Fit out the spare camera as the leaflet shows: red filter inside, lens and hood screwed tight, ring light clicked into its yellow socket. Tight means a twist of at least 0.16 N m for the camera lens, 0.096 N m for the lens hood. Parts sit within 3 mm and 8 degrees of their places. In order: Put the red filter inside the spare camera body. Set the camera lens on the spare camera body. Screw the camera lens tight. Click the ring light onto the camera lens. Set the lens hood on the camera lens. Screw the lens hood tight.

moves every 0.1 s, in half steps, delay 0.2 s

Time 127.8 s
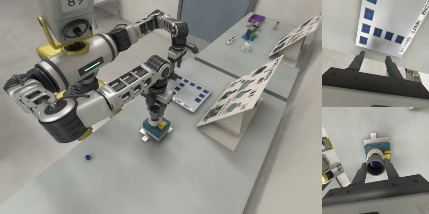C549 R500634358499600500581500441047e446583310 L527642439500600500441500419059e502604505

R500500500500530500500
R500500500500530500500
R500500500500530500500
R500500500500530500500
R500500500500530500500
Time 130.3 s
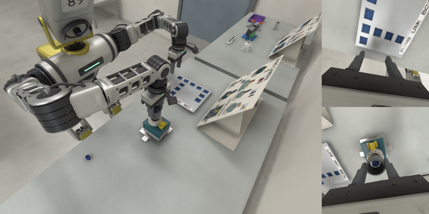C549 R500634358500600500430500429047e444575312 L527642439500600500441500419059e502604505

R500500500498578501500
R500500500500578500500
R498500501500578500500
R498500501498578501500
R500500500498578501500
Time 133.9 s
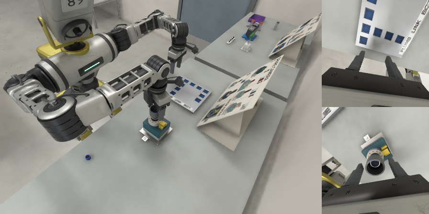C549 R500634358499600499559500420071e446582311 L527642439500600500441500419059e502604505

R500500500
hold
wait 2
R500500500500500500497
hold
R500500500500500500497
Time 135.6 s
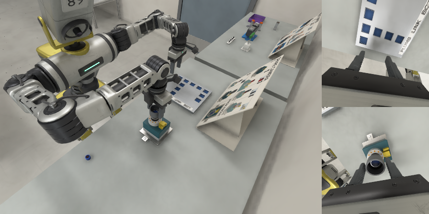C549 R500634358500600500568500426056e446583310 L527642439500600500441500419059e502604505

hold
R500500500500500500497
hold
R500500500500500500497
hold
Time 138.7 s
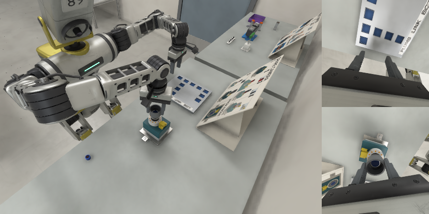C549 R500634358500600500403500525047e443570314 L527642439500600500441500419059e502604505

R500500500498546501497
R500500500500538500500
R500500500500522500500
hold
hold
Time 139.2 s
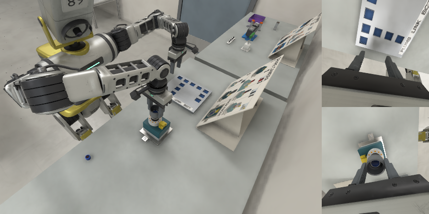C549 R500634358500600500430500572047e442565318 L527642439500600500441500419059e502604505

R500500500500500500500
hold
hold
R500500500500500500524
hold
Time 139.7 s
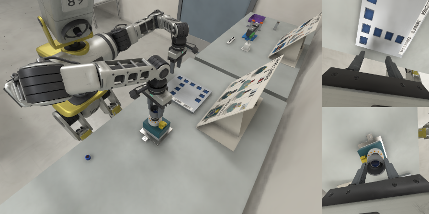C549 R500634358500600500432500574047e441563319 L527642439500600500441500419059e502604505

hold
hold
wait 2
R500500500500474500500
R500500500500426500500
R499500498500392500500
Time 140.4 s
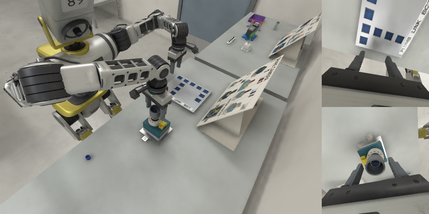C549 R500634358500600500432500574071e441563319 L527642439500600500441500419059e502604505

R500500500500382500500
R500500500501382502500
R500500500501382502500
R500502500502382499500
R500500500502382499500
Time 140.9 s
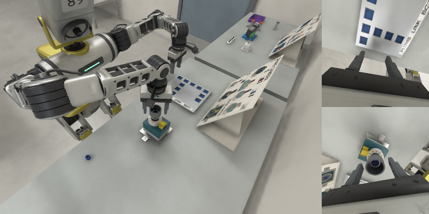C549 R500634358499600500401499490071e443569315 L527642439500600500441500419059e502604505

R500500500500382500500
R500500500500382500500
R499500498500382500500
R501500498500382500500
R500502500501382502500
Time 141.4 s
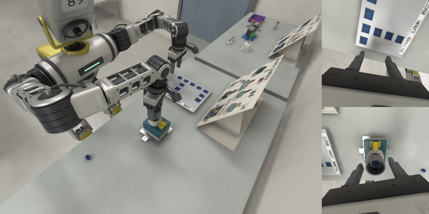C549 R500634358499600500466499406071e445577312 L527642439500600500441500419059e502604505

R501500502501382502500
R501500502502408499500
R498500501502456499500
hold
hold
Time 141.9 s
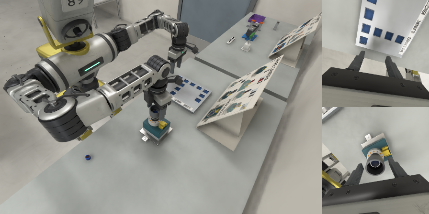C549 R500634358499600500564500423071e446583310 L527642439500600500441500419059e502604505

hold
hold
R500500500500500500497
hold
R500500500500500500497
hold
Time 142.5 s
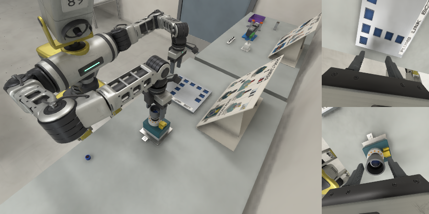C549 R500634358499600500568500426068e446583310 L527642439500600500441500419059e502604505

R500500500500500500497
hold
R500500500500500500497
hold
R500500500500500500497
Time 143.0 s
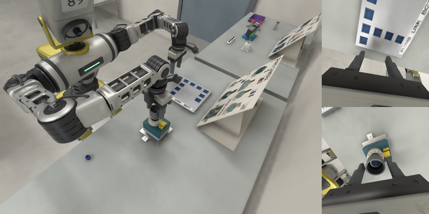C549 R500634358499600500568500426059e446583310 L527642439500600500441500419059e502604505

hold
R500500500500500500497
hold
R500500500500500500497
hold
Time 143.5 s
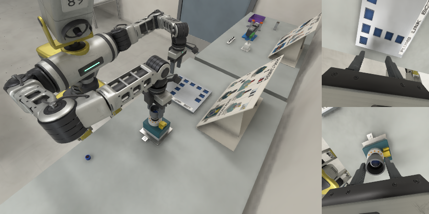C549 R500634358499600500568500426053e446583310 L527642439500600500441500419059e502604505

R500500500500500500497
hold
R500500500500500500497
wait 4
R500500500500500500497
hold
hold
R500500500500518500500
R501500502500550500500
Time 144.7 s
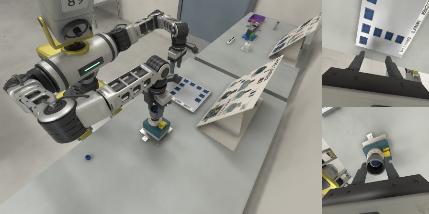C549 R500634358499600500568500426047e446583310 L527642439500600500441500419059e502604505

R501500502498572501500
R501500502498578501500
R500500500500578500500
R500500500499578498500
R500500500498578499500
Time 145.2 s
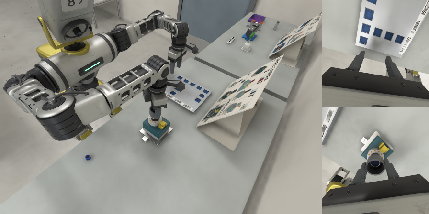C549 R500634358499600500520500402047e446581311 L527642439500600500441500419059e502604505

R500500500498578501500
R500500500500580500500
R500500500498580501500
R500500500498578501500
R500500500498578501500
